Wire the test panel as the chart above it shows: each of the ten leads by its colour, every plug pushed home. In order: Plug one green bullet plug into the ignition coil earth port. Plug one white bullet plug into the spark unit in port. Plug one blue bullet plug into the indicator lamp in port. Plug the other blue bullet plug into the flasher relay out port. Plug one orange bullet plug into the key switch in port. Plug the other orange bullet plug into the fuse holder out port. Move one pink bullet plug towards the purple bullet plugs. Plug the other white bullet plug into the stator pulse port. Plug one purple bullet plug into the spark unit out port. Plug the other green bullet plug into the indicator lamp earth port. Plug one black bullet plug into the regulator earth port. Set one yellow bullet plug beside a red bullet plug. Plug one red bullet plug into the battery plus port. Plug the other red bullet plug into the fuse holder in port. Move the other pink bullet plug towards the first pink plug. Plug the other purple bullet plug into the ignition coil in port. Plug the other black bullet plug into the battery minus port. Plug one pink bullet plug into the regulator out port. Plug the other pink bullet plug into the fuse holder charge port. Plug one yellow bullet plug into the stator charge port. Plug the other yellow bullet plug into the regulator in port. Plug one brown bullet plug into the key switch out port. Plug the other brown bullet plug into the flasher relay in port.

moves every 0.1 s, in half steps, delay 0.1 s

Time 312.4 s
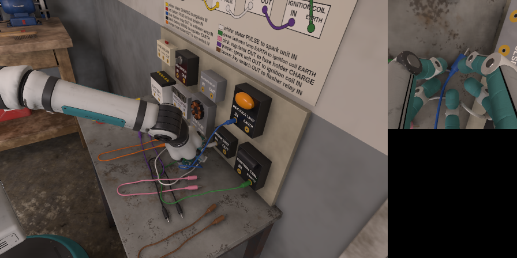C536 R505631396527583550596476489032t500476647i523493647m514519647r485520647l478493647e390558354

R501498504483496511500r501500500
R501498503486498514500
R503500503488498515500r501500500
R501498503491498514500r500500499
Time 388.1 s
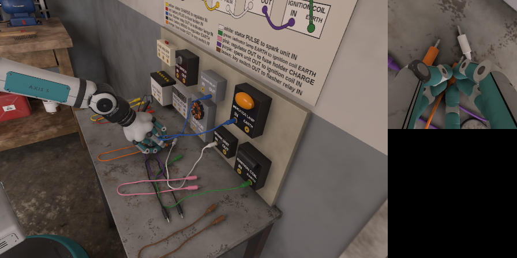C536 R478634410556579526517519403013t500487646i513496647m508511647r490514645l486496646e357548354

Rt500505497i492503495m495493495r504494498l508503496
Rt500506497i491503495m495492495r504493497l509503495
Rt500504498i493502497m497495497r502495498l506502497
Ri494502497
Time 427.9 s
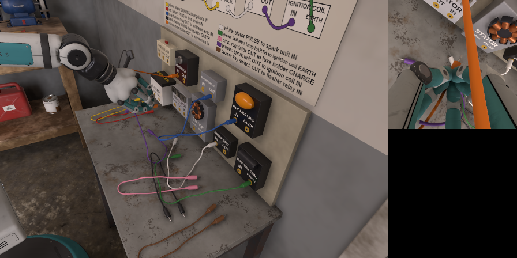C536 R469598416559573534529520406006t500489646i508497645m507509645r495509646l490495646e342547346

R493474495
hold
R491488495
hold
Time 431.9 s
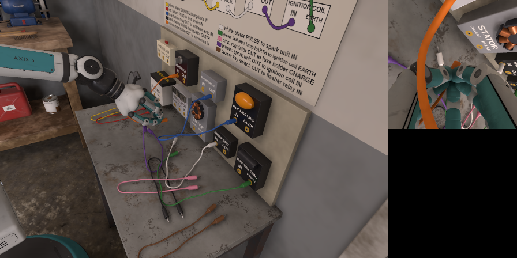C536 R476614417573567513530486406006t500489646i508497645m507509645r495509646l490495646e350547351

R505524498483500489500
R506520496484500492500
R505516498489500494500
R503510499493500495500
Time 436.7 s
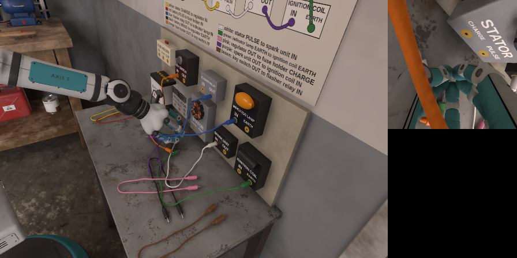C536 R494627414572568516530490405009t500488647i511497647m507510647r493510647l488496647e365549359

hold
R499498497496494499500
R497496497491488497500
R497494497484482496500
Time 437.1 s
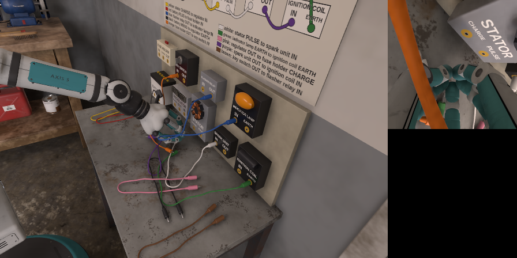C536 R494627414571568517532490406009t500488647i511497647m507510647r493510647l488496647e365549358

R497494497482478496500
R497496497481476495500
R495496496481474495500
R495496496481474495500
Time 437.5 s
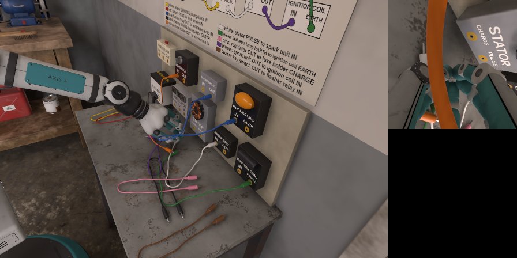C536 R493627414571568519545477414009t500488647i511497647m507510647r493510647l488496647e364549358

R495494496481476495500
R497496497481476495500
R497496497481474495500
R498494495481474495500
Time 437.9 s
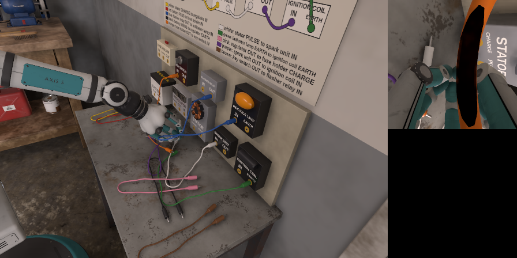C536 R492626414569569522559463429009t500488647i511497647m507510647r493510647l488496647e363549357

R498492495481476493500
R498492495481476493500
R495492496481474493500
R495492496481474493500
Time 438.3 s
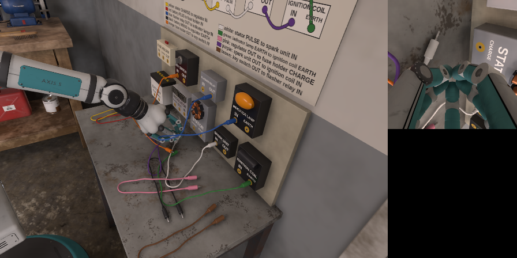C536 R492625413568569525569451448009t500488647i511497647m507510647r493510647l488496647e362548356

R498492495481474493500
R498492495483474494500
R496492494483474494500
R498490495482474491500
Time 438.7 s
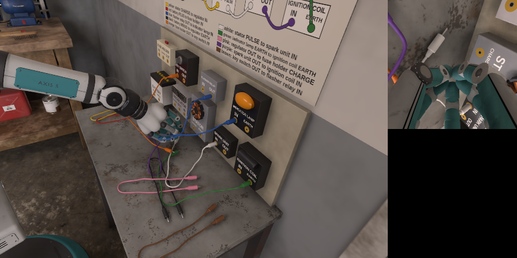C536 R491624413566569529575441470009t500488647i511497647m507510647r493510647l488496647e361548355

R497490497482474491500
R497492497481476493500
R498492495481476493500
R498492495482476491500
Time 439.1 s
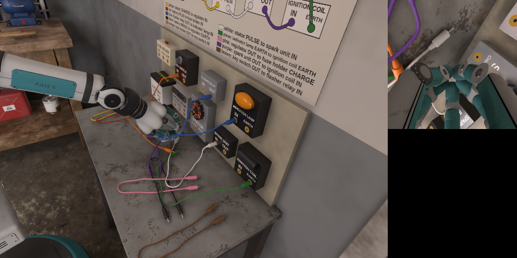C536 R490622412564570531575434493009t500488647i511497647m507510647r493510647l488496647e360548355

R499492496483476489500
R499492496483476488500
R500492494481476487500
R498492493481476489500
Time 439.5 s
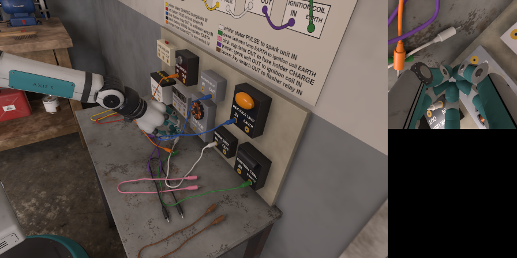C536 R490621411564569534569429516009t500488647i511497647m507510647r493510647l488496647e360548354

R498494495483476489500
R499492496483476488500
R500492494483476488500
R498492493484478490500
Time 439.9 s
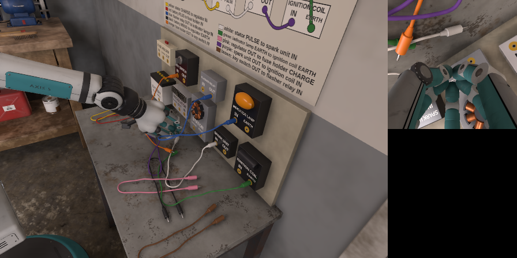C536 R490619411563569536557427538009t500488647i511497647m507510647r493510647l488496647e359548353

R498494495486480491500
R499496496488486491500
R501496496491490495500
hold
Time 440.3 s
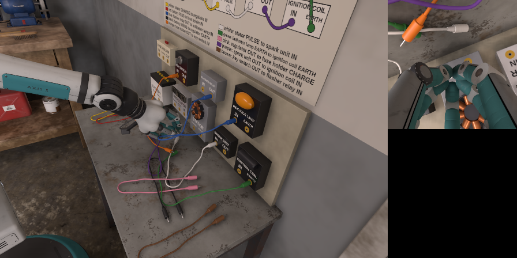C536 R490618410563568537545429554009t500488647i511497647m507510647r493510647l488496647e358548353

hold
hold
R498496499505506504500
R496494499508512507500t500499499i501499500m500500499r500501500l499500500
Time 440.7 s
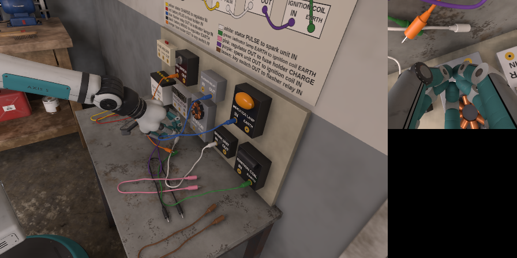C536 R490618409563568538543429556009t500488647i511497647m507510647r493510647l488496647e359548353

R496492501514518509500t500496499i504499500m502503499r498503500l497499500
R497490501517522512500t500499500i501500500m500500499r500501500l500500499
R498488499518524515500t500497500i503499500m502503500r498503500l497499500
R498490499520524516500t500499500m501502500r499501500l498500500
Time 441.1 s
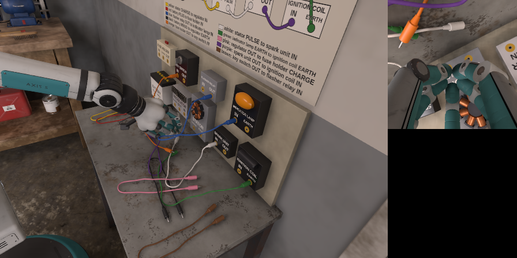C536 R490617410562569536555428543013t500485647i513496647m508511646r492512647l487495647e358548353

R497490501520524516500t500495500i505498500m503504500r497504500l495498500
R497488501518524515500t500499500i502499500m501501500r499501500l499500500
R497488501518524515500t500496500i504499500m502503500r497503500l496499500
R496490499520524516500t500499500i502499500m501501500r499501500l498500500
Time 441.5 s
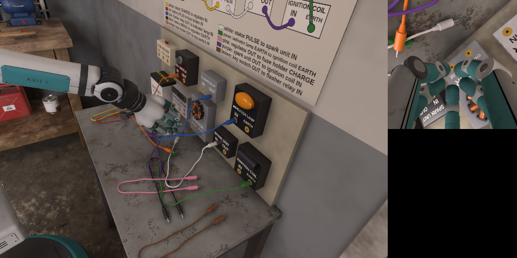C536 R489614410561571535569431521019t500482647i517495647m510514646r490514647l484495646e358548353

R496488499520524516500t500495500i504499500m503504500r497504500l495498500
R498486499518524515500t500499500i501499500m501502500r499502500l498499500
R497486501519524513500t500496500i504499500m503504500r497504500l496498500
R497490501518524515500t500499500i502499500m501502500r499502500l499500500
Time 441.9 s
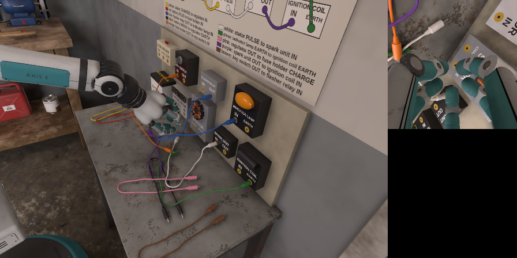C536 R489612410559573534579438497026t500479647i520494647m512517646r488517647l480494646e358548353

R498488499518526515500t500495500i505499500m503504500r497504500l496499500
R498488499516526514500t500498500i502500500m501501500r499501500l498500500
R496488501514526516500t500496500i504499500m503503500r498503500l495498500
R495488502514526516500t500499500i502499500m501501500r499501500l498499500
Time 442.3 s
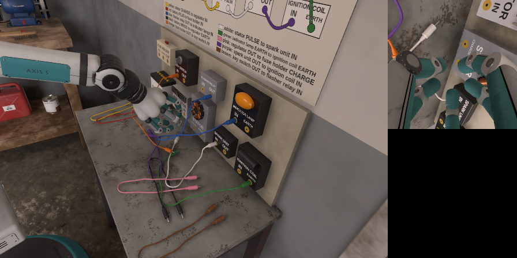C536 R488610411557575533582449474034t500475647i523493646m514520646r485520647l477493646e359548353

R495488502515526516500t500496500i505498500m503504500r497504500l495498500
R496490501515526516500t500498500i502499500m501502500r499502500l499500500
R497488501514528516500t500496500i504499500m503504500r497504500l496499500
R497488501514528516500t500498500i501499500m501501500r499501500l499500500
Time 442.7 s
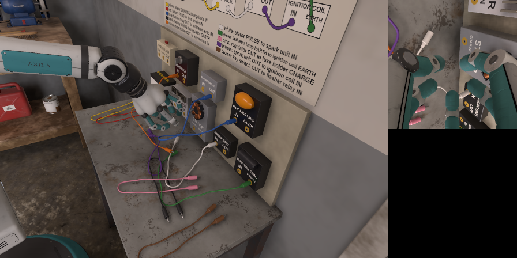C536 R487608411554579530580463452040t500472647i527491646m517523646r483523647l473491646e360548354

R498488499514526516500t500496500i504499500m503504500r497504500l495498500
R496488499514526516500t500498500i502499500m501501500r499501500l498499500
R496488501514526516500t500496500i505499500m503504500r497504500l495498500
R496488501514526516500t500498500i502499500m501501500r499501500l498500500
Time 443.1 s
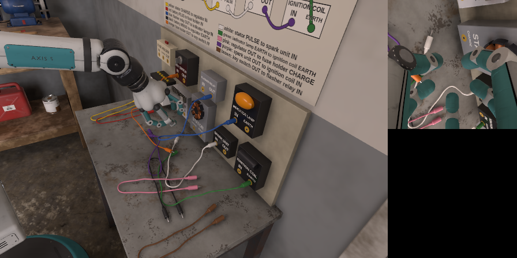C536 R487606411550582528571478433048t500468647i530490646m519526646r481526647l470490646e361548355

R497488501515526516500t500496500i504499500m503504500r497504500l496499500
R497490501514528516500t500493500i506498500m504506500r496506500l494498500
R497490501511528517500t500491500i509497500m506508500r494508500l491497500
R496490501508528518500t500489500i511496500m506509500r494509500l489496500
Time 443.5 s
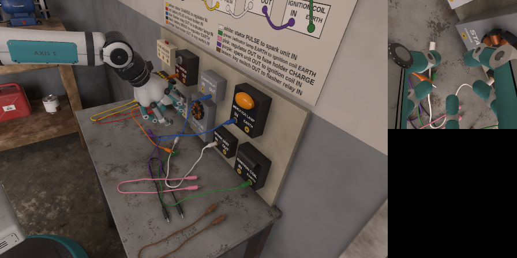C536 R486604412546585527558494418057t500463647i534489646m522529646r479529647l466489646e363549356

R497492501507528517500t500489500i511496500m507509500r493509500l489496500
R497492501507528515500t500489500i511496500m507509500r493509500l489496500
R497492501507526515500t500489500i511497500m507510500r493509500l489496500
R498492499505522515500t500489500i511497500m507510500r493510500l489497500
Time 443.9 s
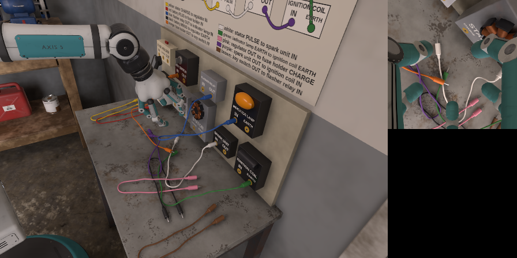C536 R485602413540589523539506408084t500450647i547484647m529540646r471540647l453485646e367549358

R498494499505516510500t500489500i511496500m507510500r493510500l489497500
R498494499504512506500t500490500i511496500m506509500r493510500l489497500
Rt500493500
R501498498499502502500
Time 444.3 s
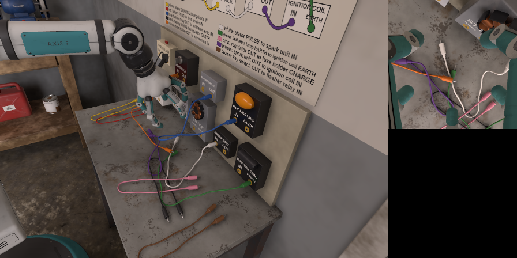C536 R485601413536591521525512404112t500436647i560480647m538552647r462552647l440481647e369550359

hold
Rm501501500
hold
hold
R496502499500492500500
